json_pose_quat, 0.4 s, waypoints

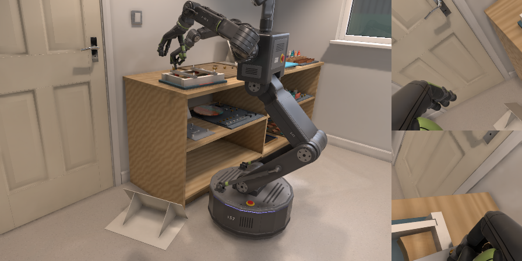R 565 36 912, 0 0 -100, 87 49 0, 0, tips 21 44 80, 17 49 125, 6 44 75, -10 40 66, -22 38 60. L 283 432 1057, 0 0 -100, -100 0 0, 96, tips 15 12 123, 21 -106 124, 4 -106 125, -13 -107 122, -28 -104 102. Base. Camera -587 1579 1254, 50 -78 -37, -83 -55 3
{"right": {"position": [0.565, 0.036, 0.912], "rotation": [0.003, -0.506, -0.863, 0.000], "gripper": 0.000, "thumb": [0.021, 0.044, 0.080], "index": [0.017, 0.049, 0.125], "middle": [0.006, 0.044, 0.075], "ring": [-0.010, 0.040, 0.066], "little": [-0.022, 0.038, 0.060]}, "left": {"position": [0.283, 0.432, 1.057], "rotation": [0.001, -0.707, 0.708, 0.002], "gripper": 0.096, "thumb": [0.015, 0.012, 0.123], "index": [0.021, -0.106, 0.124], "middle": [0.004, -0.106, 0.125], "ring": [-0.013, -0.107, 0.122], "little": [-0.028, -0.104, 0.102]}, "base": [0.000, 0.000, 0.000]}

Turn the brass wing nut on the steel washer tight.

{"right": {"position": [0.591, 0.050, 0.911], "rotation": [0.003, -0.505, -0.863, -0.001], "index": [0.016, 0.053, 0.125], "middle": [0.006, 0.043, 0.075], "little": [-0.022, 0.038, 0.061]}, "left": {"position": [0.283, 0.433, 1.057]}}
